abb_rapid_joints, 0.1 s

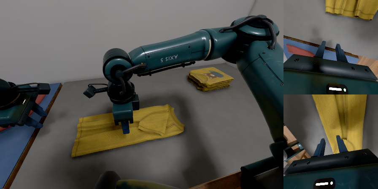R joints 109 22 -98 114 -74 82 5, 349 -26 878, 0 1 -100, 100 -9 0, 37. L joints 109 63 -101 120 88 -82 142, 439 256 883, 26 0 -97, -96 9 -25, 34. Torso joints 255. Base. Head -14 39. Camera 112 -21 1194, 75 -19 -63, -25 -97 0
T_ROB_R: MoveAbsJ [109.0,21.7,-98.4,114.1,-74.1,81.6,4.9], vmax, fine, tool0;
T_ROB_R: g_MoveTo 36.7;
T_ROB_L: MoveAbsJ [108.9,62.5,-101.3,119.6,87.9,-82.3,141.9], vmax, fine, tool0;
T_ROB_L: g_MoveTo 33.6;
Set_torso [254.9];
Set_base [0.0,0.0,0.0];
Set_head [-14.3,39.0];

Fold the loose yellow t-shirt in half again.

T_ROB_R: MoveAbsJ [108.7,20.7,-99.0,110.2,-74.1,81.7,8.0], vmax, fine, tool0;
T_ROB_R: g_MoveTo 33.7;
T_ROB_L: MoveAbsJ [108.8,62.7,-100.9,121.2,88.2,-82.6,137.6], vmax, fine, tool0;
Set_base [0.1,-0.1,0.0];
Set_head [-14.2,39.2];
